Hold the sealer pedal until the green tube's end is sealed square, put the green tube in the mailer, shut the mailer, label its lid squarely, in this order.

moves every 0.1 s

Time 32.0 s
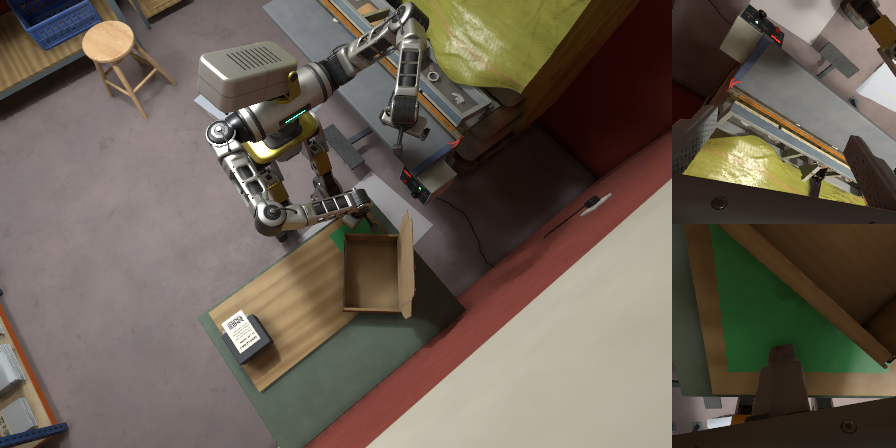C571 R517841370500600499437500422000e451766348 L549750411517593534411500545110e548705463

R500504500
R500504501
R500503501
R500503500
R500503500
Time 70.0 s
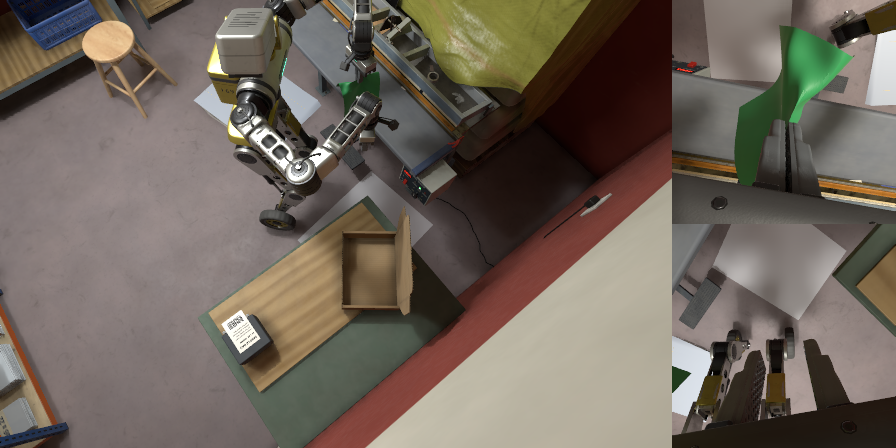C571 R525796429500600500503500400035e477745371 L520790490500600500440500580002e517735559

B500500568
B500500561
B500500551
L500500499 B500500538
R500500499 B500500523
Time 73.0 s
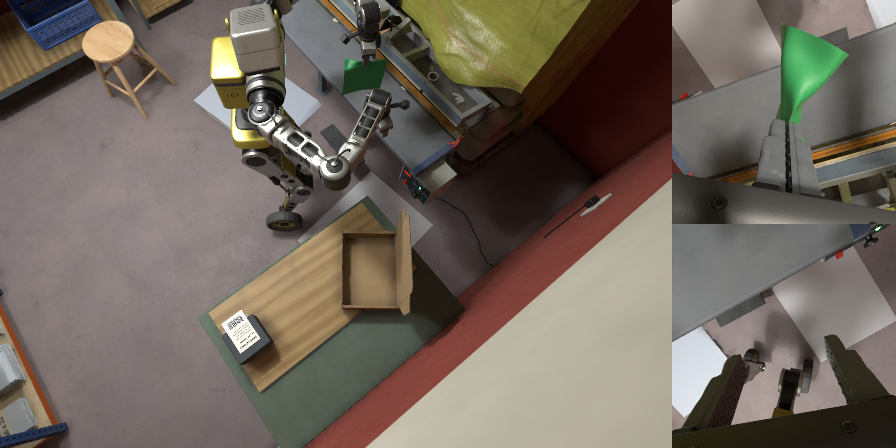C571 R540811453512597521539515409073e498756379 L527796511500600500495500600002e500743578

R505510503504497497500 L506505503500516500500
R505510503504497497505 L507505503501516499500
R505510503504497497500 L507507503502515498500
R504510504504497497504 L507510503503515498500
R504510503504497497500 L507512503505515497500
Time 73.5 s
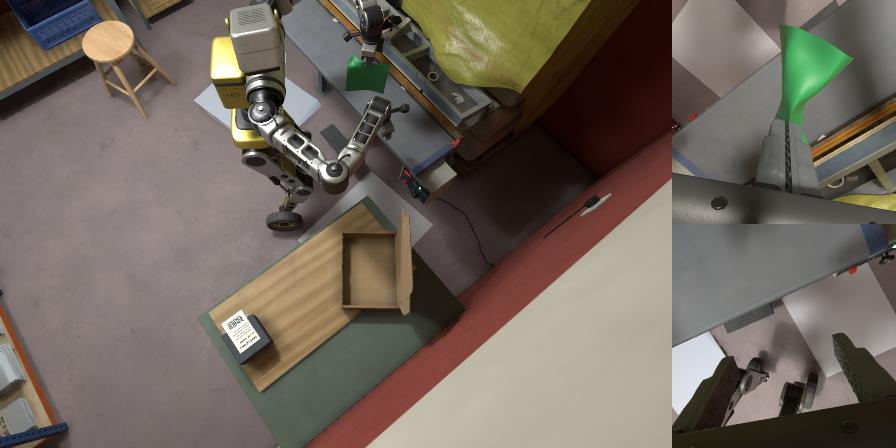C571 R543817455516595528545519413082e498760378 L531800513502600503524496597002e501746578

R504510503504497497505 L506514503507514496500
R504510503504497497500 L505517503508513496500
R504510504504497497505 L506518504508512495500
R504511504504497498500 L506518504508512495500
R504511504504497498504 L506518503508513494500
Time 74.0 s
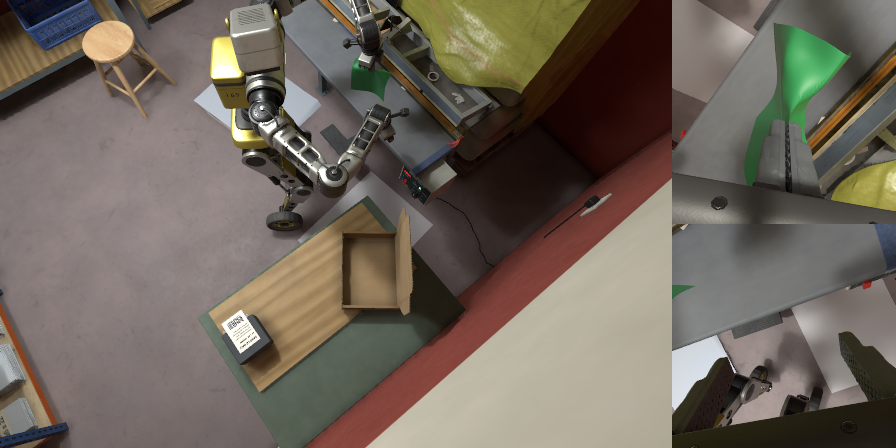C571 R545823457518591536551523417096e497764377 L534809515513598516546480587002e504748574

R505511504504497497500 L507517503508513494500
R505511504504497497505 L508516503508512495500
R504510504504497497500e499503499 L508517503509512495500
R504509504504497497504 L508517503509512495500e504501492
R504509504504497497500 L507517504508513495500
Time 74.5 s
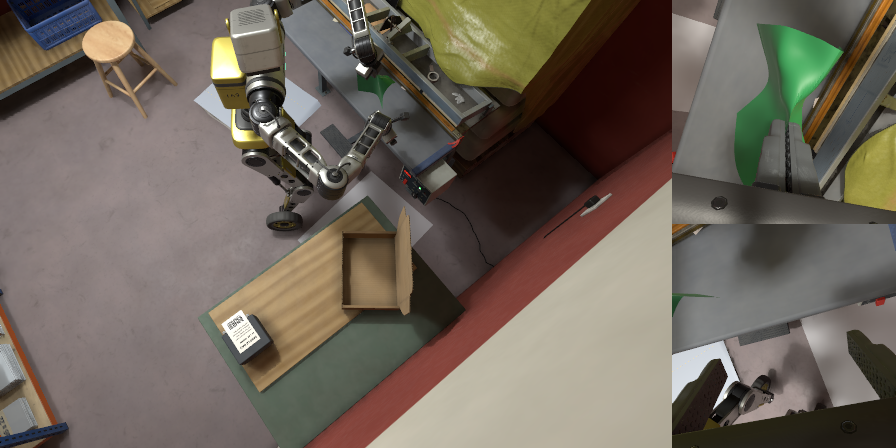C571 R547828459521587544557526422105e496767376 L539819516527593526561462570002e506750570

R504510504504497497504 L507516505508513495500
R503508503503497497500 L506515504507511495500
R502506502503497498500 L506512502506509496500
R501505501 L504508501504507497500
R501503501501499499500 L503505501503504498500
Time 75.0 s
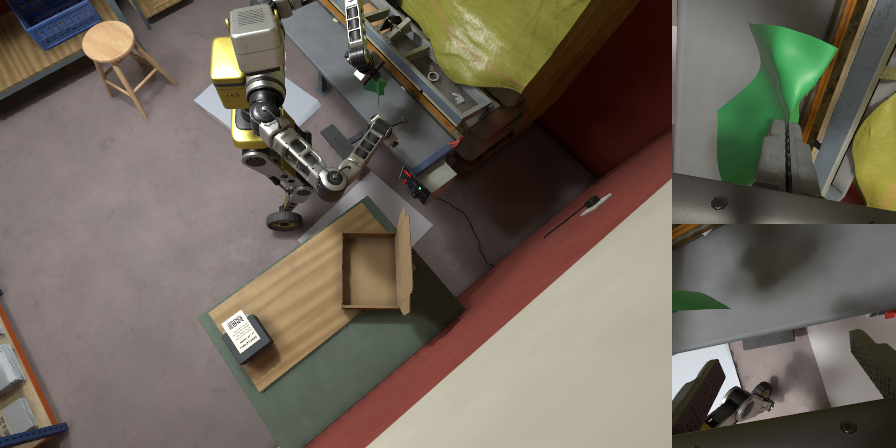C571 R548832461522584549561527426109e495770376 L541825518539587530569451554002e507751568

R501502501
L501501500
R500500500
hold
L500500500500501500500
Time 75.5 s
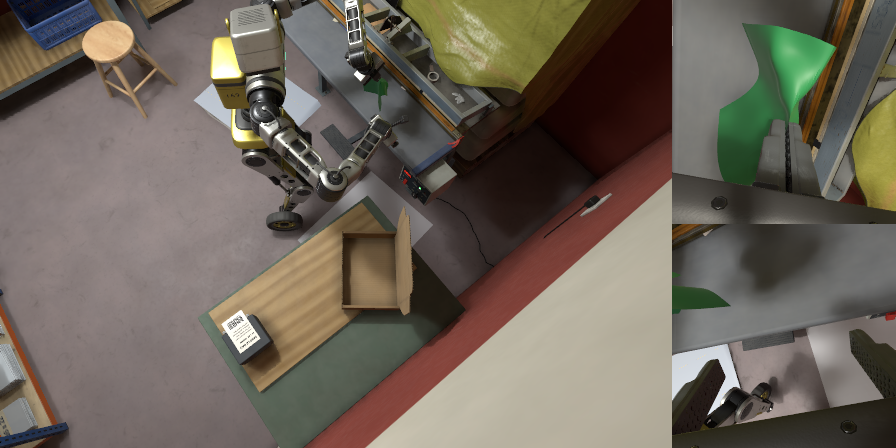C571 R548832461522584549562527426109e496770376 L542825518539587531569450553002e508752567

hold
hold
hold
hold
hold
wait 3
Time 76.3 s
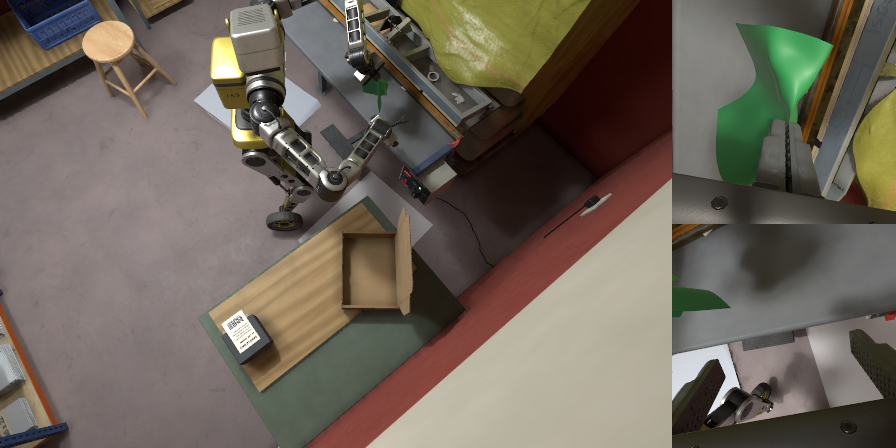C571 R548832461522584549562527426109e496770376 L542825518540587530569450552002e508752568

hold
hold
hold
hold
hold
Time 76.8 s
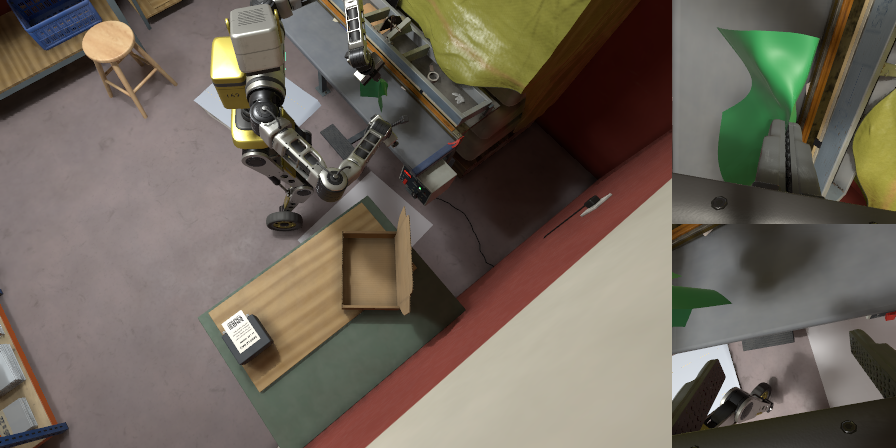C571 R548832461522584549562527426109e496770376 L542825518540587530569450552002e508752568

hold
hold
hold
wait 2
L502502502501500499500
L505504504502500498500
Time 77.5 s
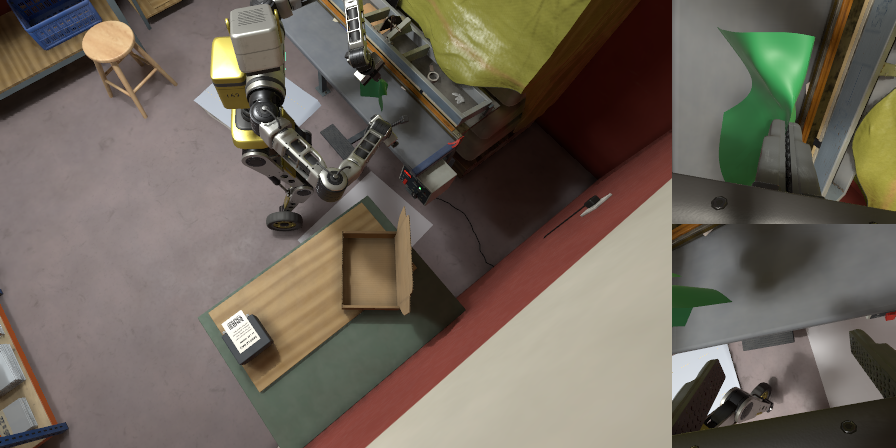C571 R548832461522584549562527426109e496770376 L542826518540586531569449552002e508752567

L509507506502500497500
L512508508503500496500
L514510509504500495500
L515512510504501494500
L514514511504501494500
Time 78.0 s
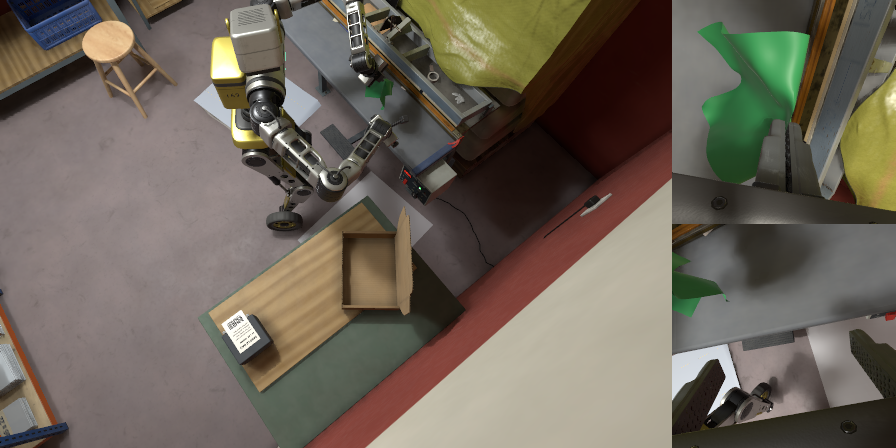C571 R548832461522584549562527426109e496770376 L549831522547581536565441549002e508754566

L513515511504500495500
L512516510503500495500
L511518509503500495500
L511518508503500495500
L512518508503500496500
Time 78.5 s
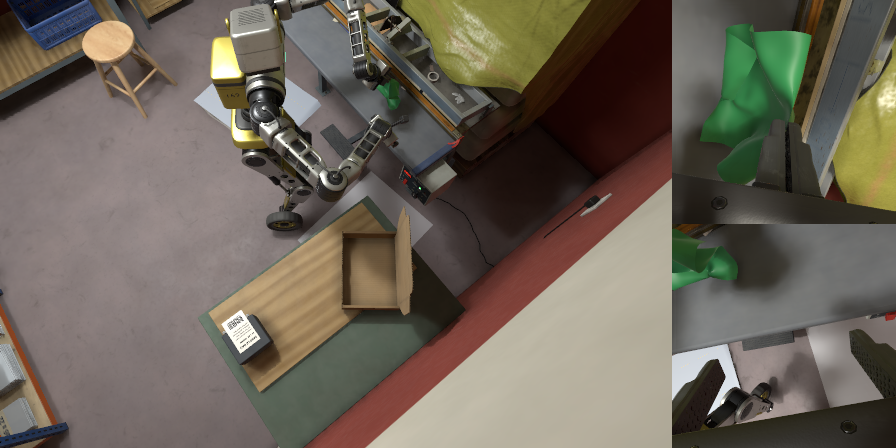C571 R548832461522584549562527426109e496770376 L555840528554574541559433545002e510760564

L511518507503500496500
L509519507503500496500
L509518505503501496500
L508517505503501496500
L507515505503500497500
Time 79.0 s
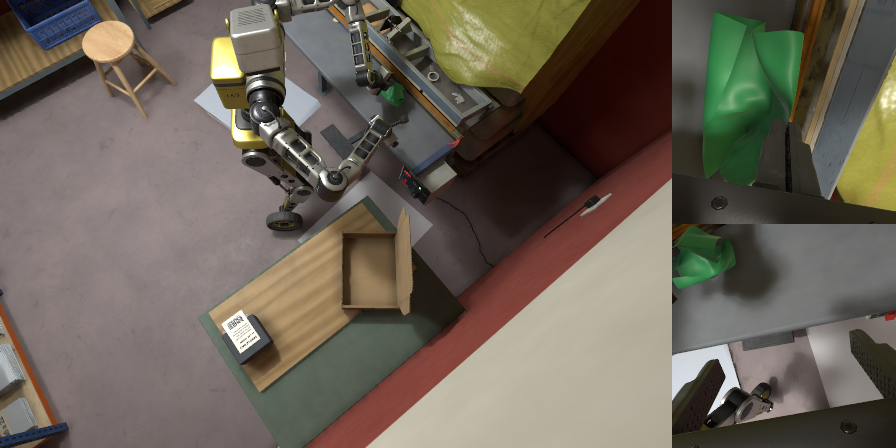C571 R548832461522584549562527426109e496770376 L560848531559568544554427541002e511767561

L506513505502500497500
L505509503501500498500
L503506501501500499500
hold
hold
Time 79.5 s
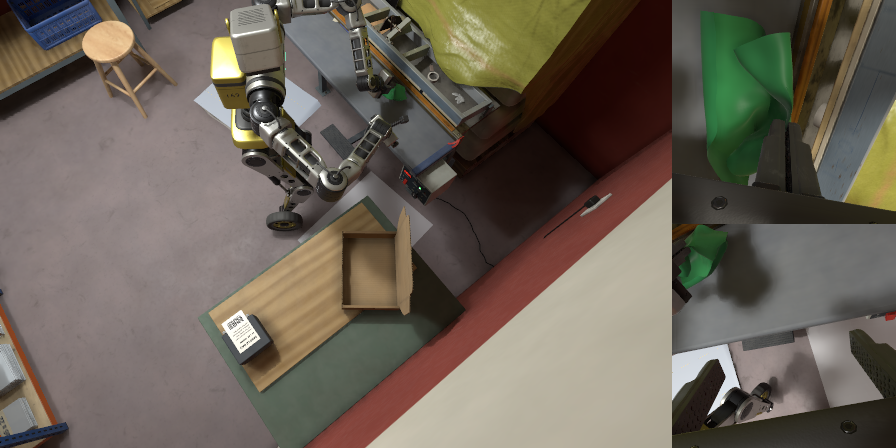C571 R548832461522584549562527426109e496770376 L563854532561564546552424539002e511771559

L500500501
hold
L500500500
hold
L500500499500500499538
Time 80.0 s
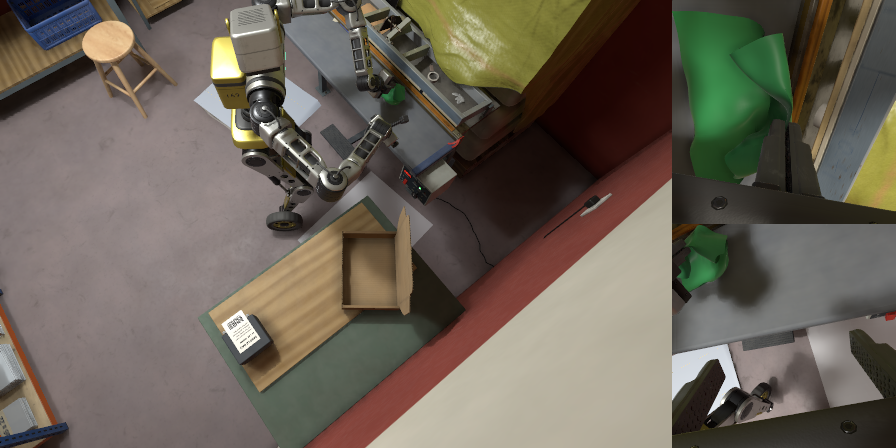C571 R548832461522584549562527426109e496770376 L563854533561565546552424539002e511771559

L500500500
L500500500500500500500
hold
L500500500500500500510
hold
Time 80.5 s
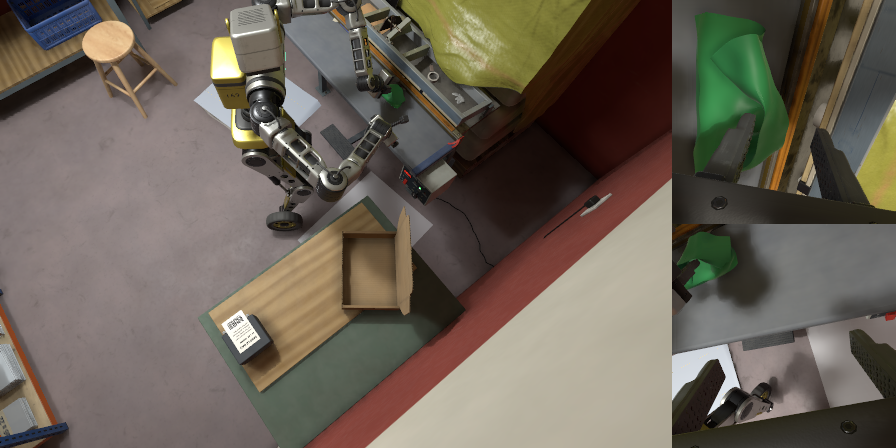C571 R548832461522584549562527426109e496770376 L563854532561564546551423539050e511771559

hold
L498497499499500501500
L495494498498500503500
L491490495496500505500
L487489493495500506500
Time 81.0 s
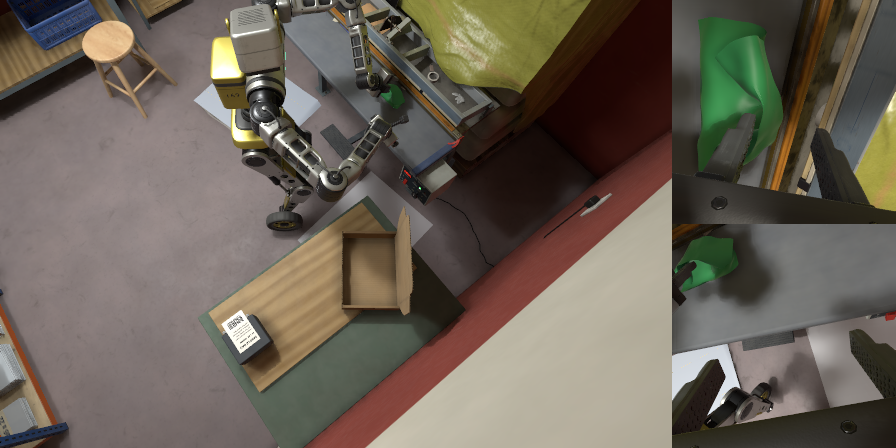C571 R548832461522584549562527426109e496770376 L560852531559568544554427541050e511769561

L485487491495500507500
L484486491495499507500
L486485492495499507500
L487486492495500507500
L489488494496500506500
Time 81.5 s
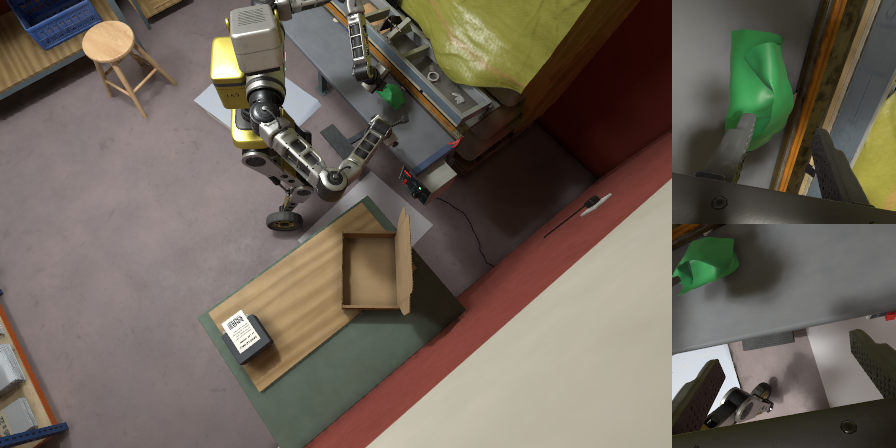C571 R548832461522584549562527426109e496770376 L553845527550578538562437547050e509762565

L491491496497500504500
L495495497
hold
hold
hold
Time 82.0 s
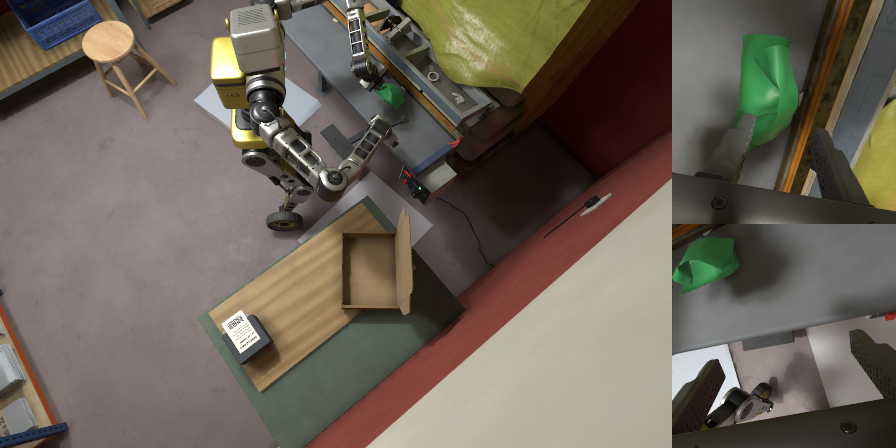C571 R548832461522584549562527426109e496770376 L550842526546581535565442549050e509760567

hold
L500500500498498501500
L500500500496495502500
L499500501493492502500
L498501500491490502500
L498501500490489503500
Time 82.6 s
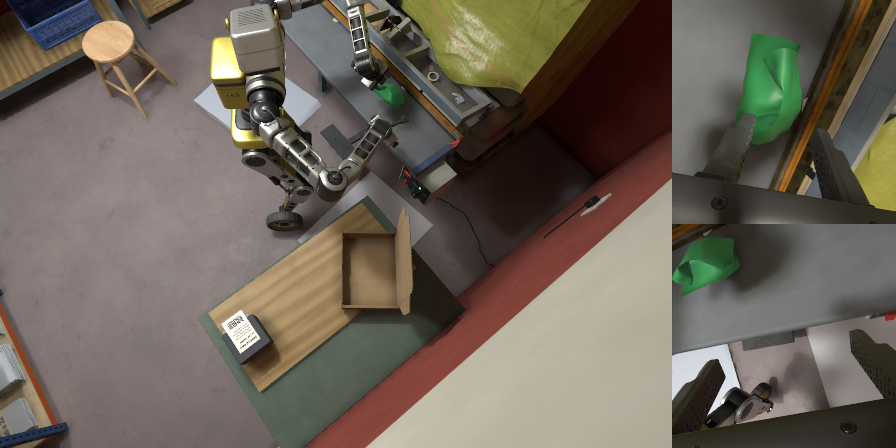C571 R548832461522584549562527426109e496770376 L550842526540586532560449561050e508761569

L498500499489488503500
L498499498488487503500
L498499498488487503500
L498499498488487503500
L497499499489487503500
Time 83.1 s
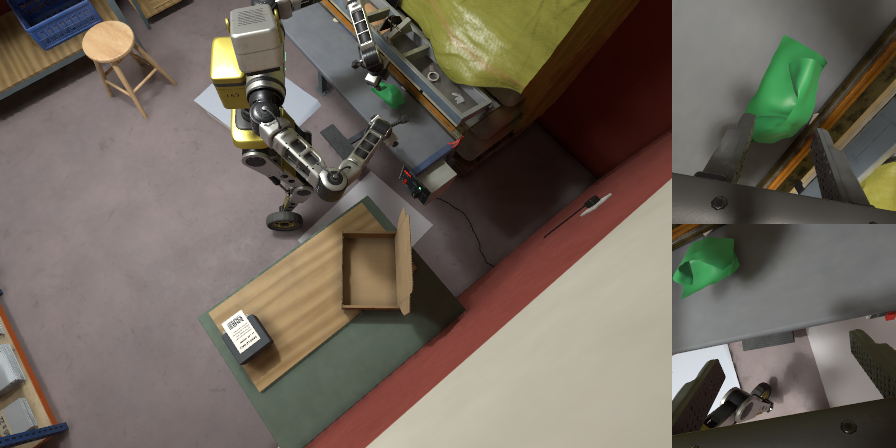C571 R548832461522584549562527426109e496770376 L549841525529593521546467583050e505762575

L497500499489487503500
L498500498488487503500
L498499498488487503500
L499499498489487503500
L500500499490486503500
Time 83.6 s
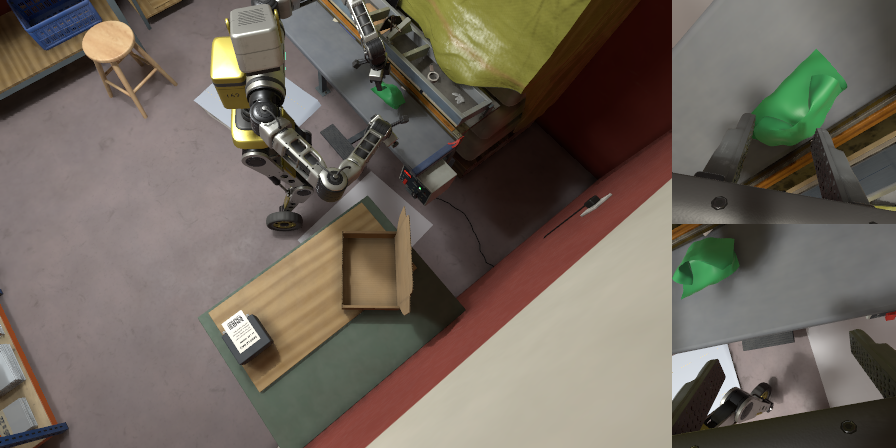C571 R548832461522584549562527426109e496770376 L547841524520598506525489596050e502765580

L501501500490486503500
L502502501493485503500
L503504502495484504500
L504505503497483504500
L505506504498482504500
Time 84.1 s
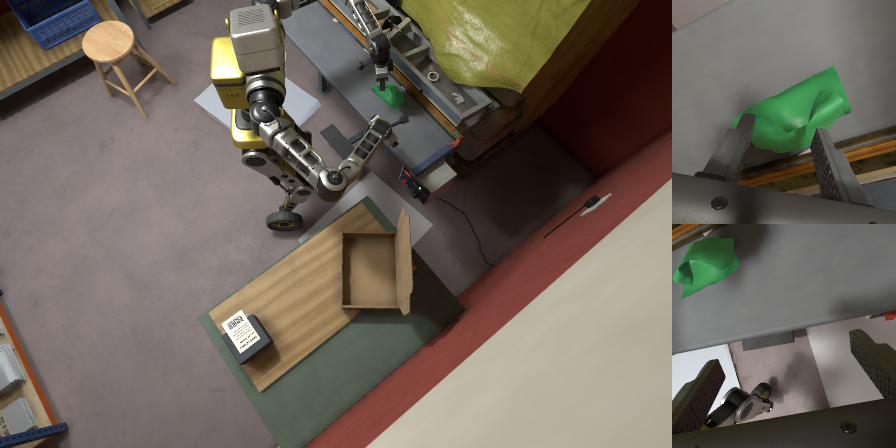C571 R548832461522584549562527426109e496770376 L549842525513599499496501600050e501768582

L505507504499483504500
L506508505500483504500
L506508505499483503500
L505507504499483503500
L505506504499483504500
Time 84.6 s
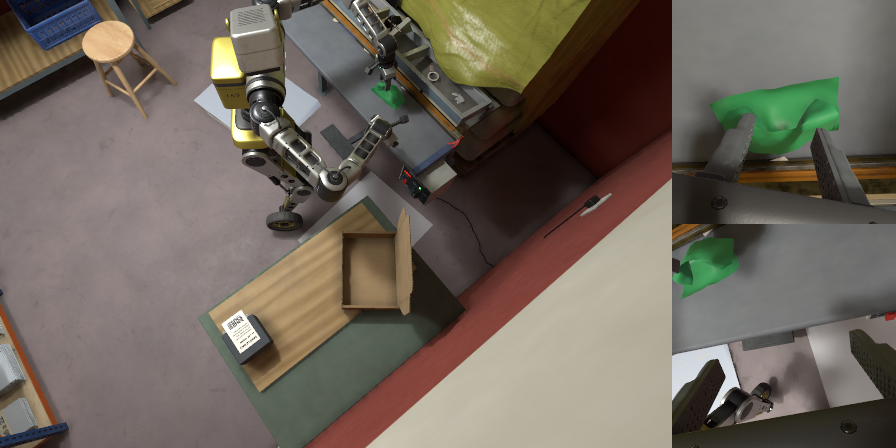C571 R548832461522584549562527426109e496770376 L551846527507600501467502594050e503771579

L505506504499483504500
L506505503499485503500
L505505502499488503500
L503504501500491502500
L501502501500494501500
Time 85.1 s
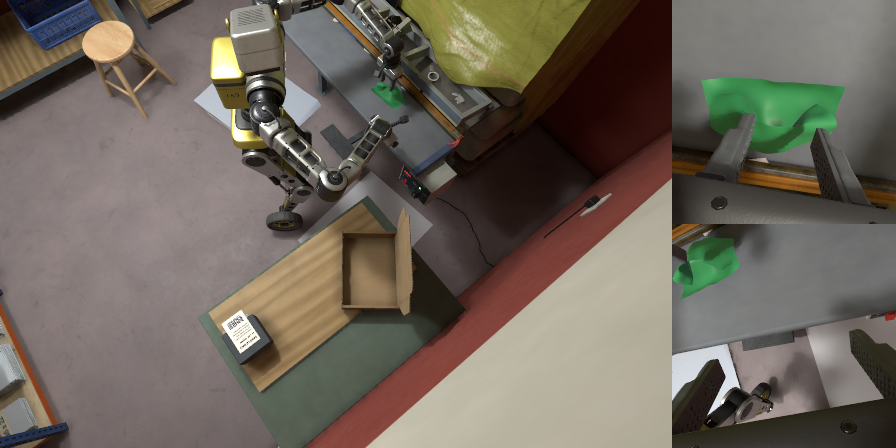C571 R548832461522584549562527426109e496770376 L554849529500600500443500582050e504773576

L501500501500497500500
hold
hold
L500500500500500500500
hold
L500501499500497500500
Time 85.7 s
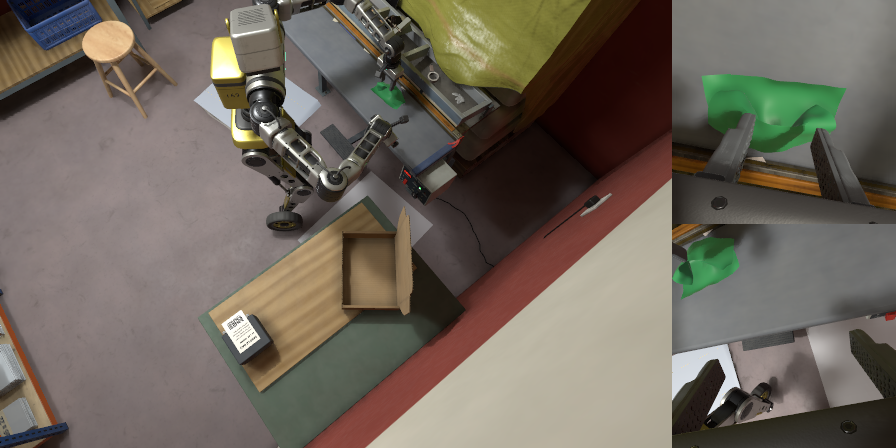C571 R548832461522584549562527426109e496770376 L554849529500600500439500579050e504773576

L500501499500494500500
L500501498500490499500
L499502498500487499503
L499502498500484499500
L500502498500482499495
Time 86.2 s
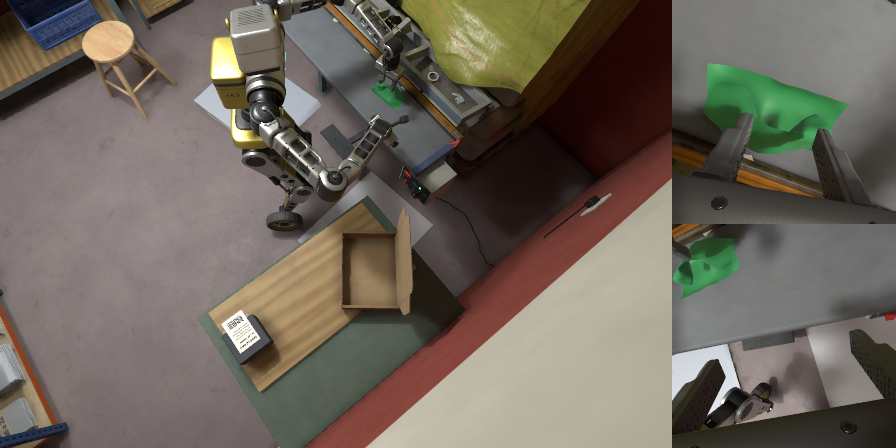C571 R548832461522584549562527426109e496770376 L554850528501600500422501563049e504774576

L500502498500482499500
L499503498499482499500
L499503498499482499500
L499503498500482499500
L499502497500482499500
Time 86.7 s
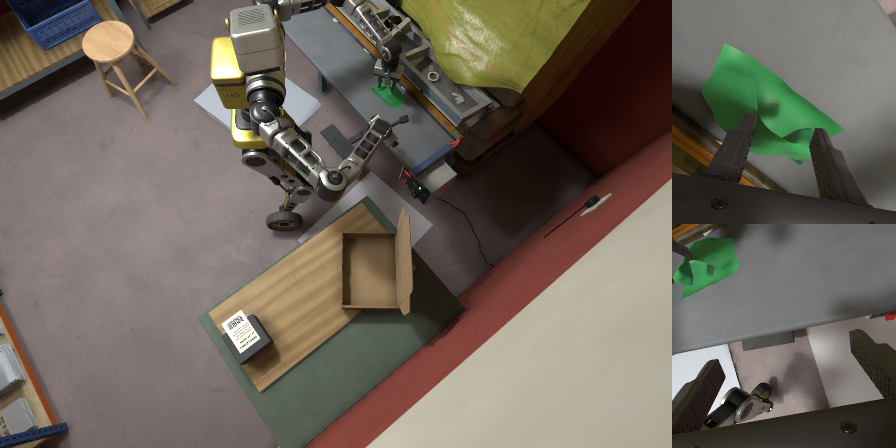C571 R548832461522584549562527426109e496770376 L554852527503600500406503533048e504775576

L499502497500482500503
L500502497500482500500
L500502497500483499494
L500502497500483499500e501498498
L499502498500482499500
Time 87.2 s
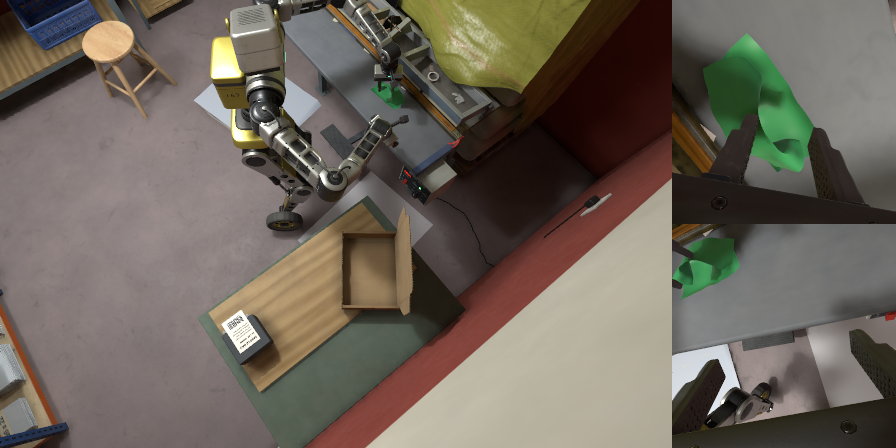C571 R548832461522584549562527426109e496770376 L553853525504600501400504501045e504775574

L500502499500482499500
L499503499500482499500
L500503498500482499500
L499502497500482499500
L499502497500482499503
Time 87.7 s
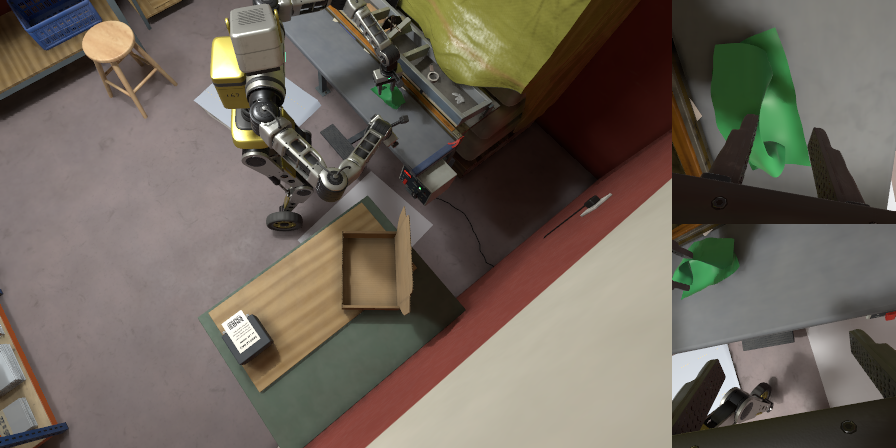C571 R548832461522584549562527426109e496770376 L553854524505600503406506467045e505776574

L499503497500482499500
L499504497500482499496
L499505497500483499500
L500509498500484499500
L501513498500486499500
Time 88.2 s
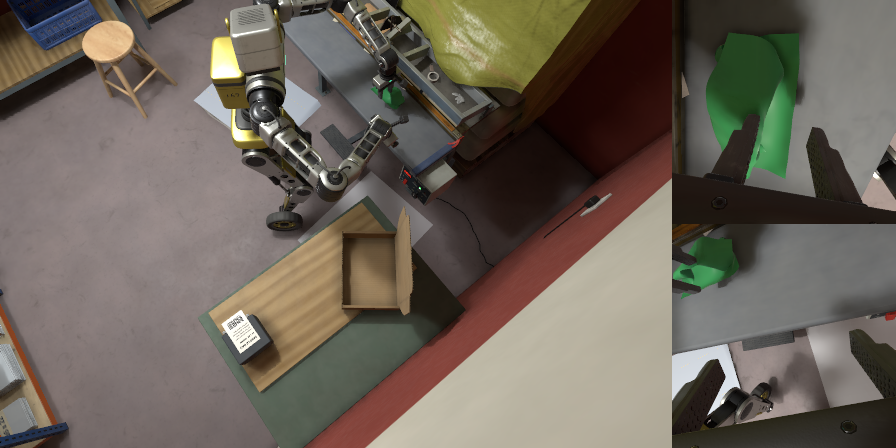C571 R548832461522584549562527426109e496770376 L553857523506600504419507442042e505778572

L501516499500490499500
L500517500501492499500
L500515500501494499500
L500513499500495500500
L500509499500497500500
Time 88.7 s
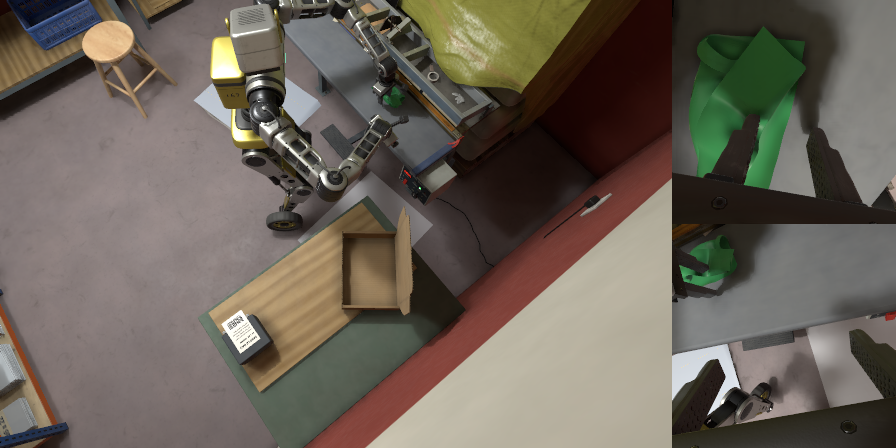C571 R548832461522584549562527426109e496770376 L553865523506600506429508430042e505783569

L500505500500498500500
L500503500
hold
hold
hold
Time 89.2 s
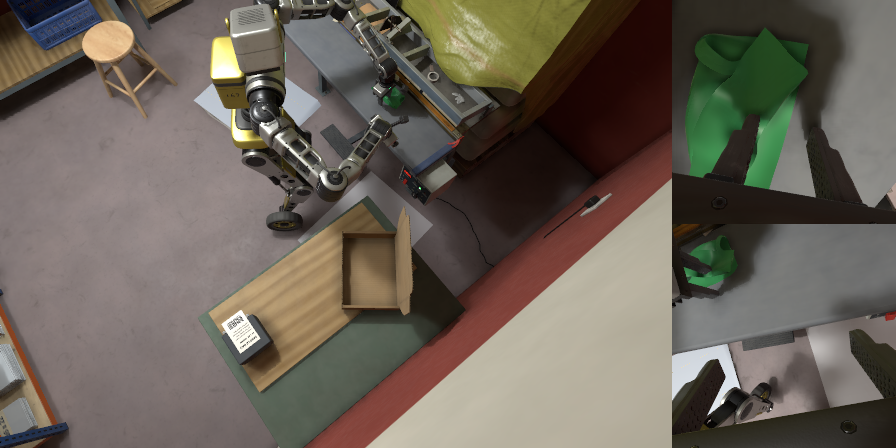C571 R548832461522584549562527426109e496770376 L553866522506600506430508429042e505783568

L500498500500500500496
L501492501
L502485503500499499496
L502482503
L503482503500500500496
